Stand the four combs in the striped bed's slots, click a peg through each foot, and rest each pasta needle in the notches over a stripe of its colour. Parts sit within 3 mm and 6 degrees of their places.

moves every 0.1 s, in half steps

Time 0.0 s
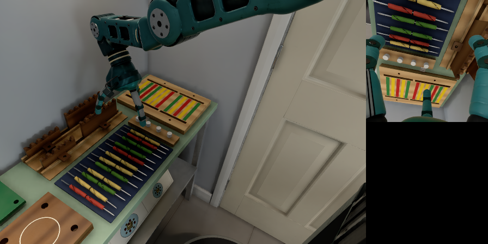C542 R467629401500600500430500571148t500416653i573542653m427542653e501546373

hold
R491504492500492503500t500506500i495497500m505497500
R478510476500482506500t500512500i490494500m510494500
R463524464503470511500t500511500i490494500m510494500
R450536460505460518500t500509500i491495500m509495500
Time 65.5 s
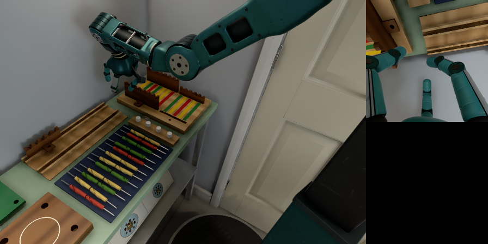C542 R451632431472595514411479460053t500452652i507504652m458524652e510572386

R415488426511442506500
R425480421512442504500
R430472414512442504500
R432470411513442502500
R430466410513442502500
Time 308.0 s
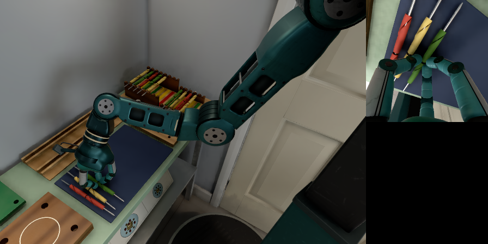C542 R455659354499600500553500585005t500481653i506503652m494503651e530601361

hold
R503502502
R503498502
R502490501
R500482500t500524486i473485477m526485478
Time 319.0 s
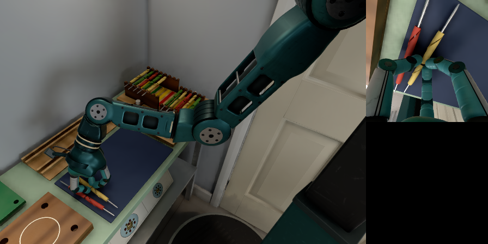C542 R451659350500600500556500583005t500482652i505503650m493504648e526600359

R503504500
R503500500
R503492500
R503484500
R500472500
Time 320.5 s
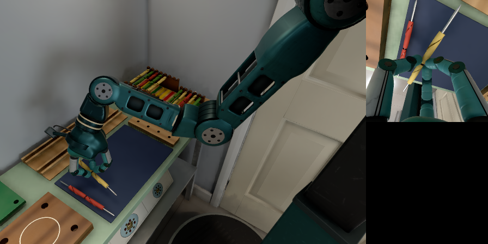C542 R452645354498600500562501579004t500481652i505503650m494504648e528600360

R537430581502536507500
R550446600502544507500
R555470617503548510500
R553488625503550510500
R551498629503550510500
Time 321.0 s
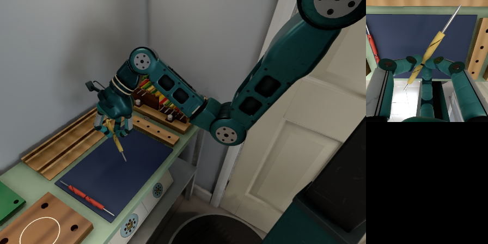C542 R465633383491599504588506546004t500482652i505503650m494504648e540604365

R548500632502552511500
R550502630500552513500
R551502629500552513500
R552500627499552512500
R552498627498552513500
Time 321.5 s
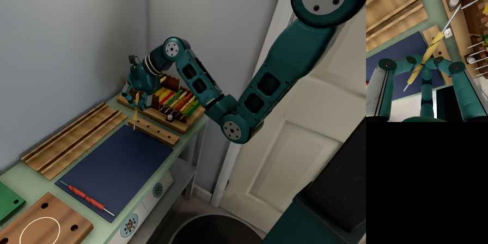C542 R476633412483598508598516507004t500481652i505503650m494504648e548605368

R553498625498550513500
R553498625498550513500
R552500627498546513500
R552502627498544513500
R546510615496538512500
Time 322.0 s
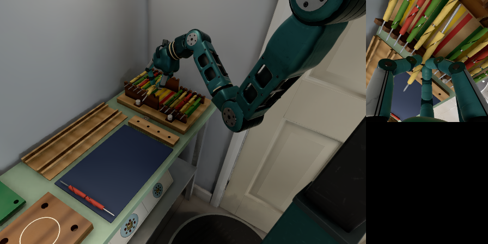C542 R489633444476596513590527466004t500482652i505503650m494504648e550604377

R537524593497530510500
R523536562498520506500
R510540530
R501534508
hold
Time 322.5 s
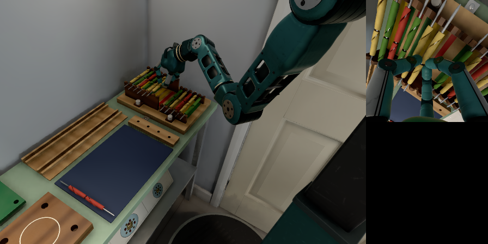C542 R494641458473595514582530452004t500482652i505503650m494504648e550603382

hold
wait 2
Rt500523488i479488482m517490487
Rt500514493i491495492m507496495
Rt500503499i506503501m494503503
Rt500499501i512507503m490506505
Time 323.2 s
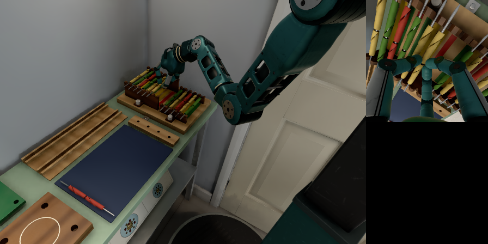C542 R494641458473595515582531452006t500481652i506504649m493504648e550603382

Ri512507503m489507505
Ri511506503m491505503
Ri504502501m497502501
Ri500500501
Ri498499500m501499500
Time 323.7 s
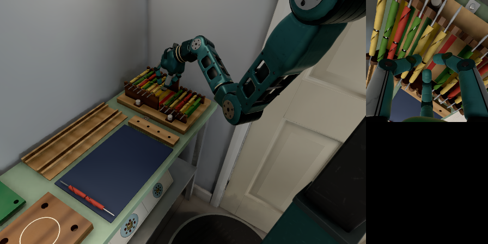C542 R494641458473595515582531452024t500481653i518511653m482510653e550603382

hold
R500498500
R501494498
R504486498
R504478498
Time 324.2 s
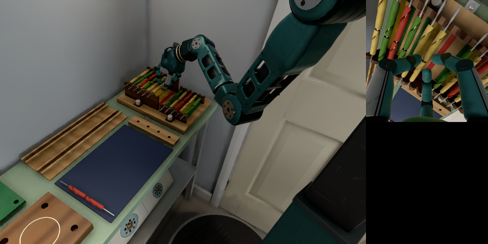C542 R495640458473595515583531452023t500480653i517510653m483510653e550603381

R504468498
R505462496
R505468496
hold
R500496500
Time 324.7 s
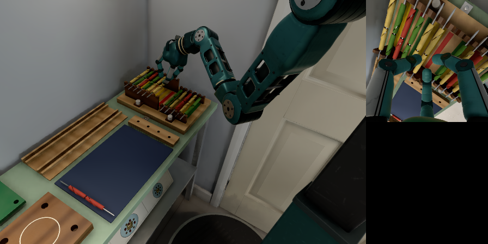C542 R496633457473595515582531452023t500480653i517510653m483510653e550603382

hold
hold
hold
R489498472501492498500
R476500442504484495500
R463508409504472491500
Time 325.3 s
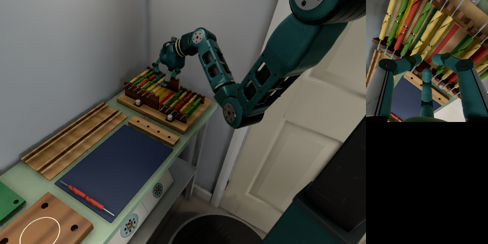C542 R493633450474596514586529459022t500480653i517510653m483510653e551603379

R454514392507464488500
R446516382505456486500
R444514378505452486500
R446516376504448485500
R445522373504446485500
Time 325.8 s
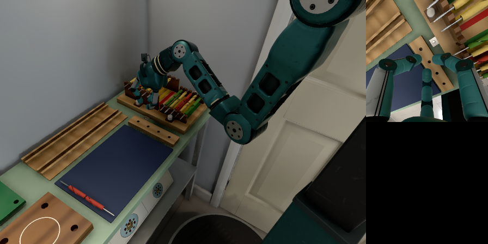C542 R480637419482598511598518499022t500480653i517510653m483510653e551606368

R443522377504444485500
R442520374501444486500
R445518373500444487500
R449518371500444487500
R449520371500444487500
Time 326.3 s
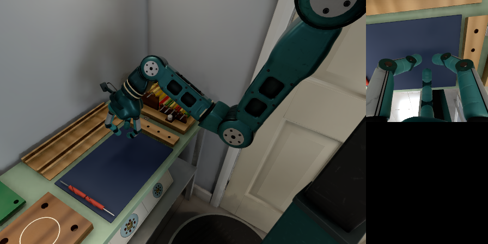C542 R466642386490599507589506546022t500480653i517510653m483510653e546605364

R449522371497444488500
R446520369496446489500
R443518369494448491500
R447518375494454491500
R452518388495462494500
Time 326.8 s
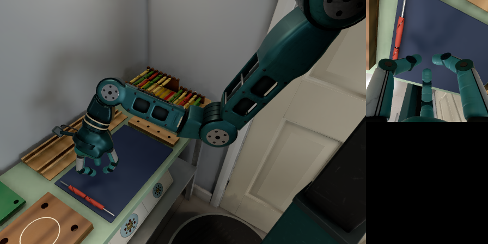C542 R454648354499600502560499580022t500480653i517510653m483510653e532602361

R462518411495472496500
R474518438497480498500
R487512468
hold
R500500500497500500500
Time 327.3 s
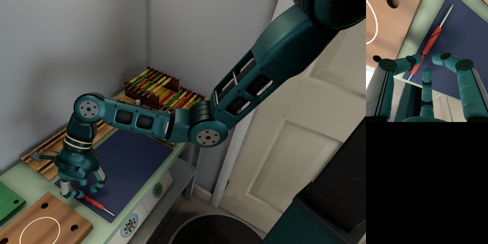C542 R449651342500600501550500586022t500480653i517510653m483510653e524598357

hold
hold
R498520499500498500500
R500538497500494500500
R501544498
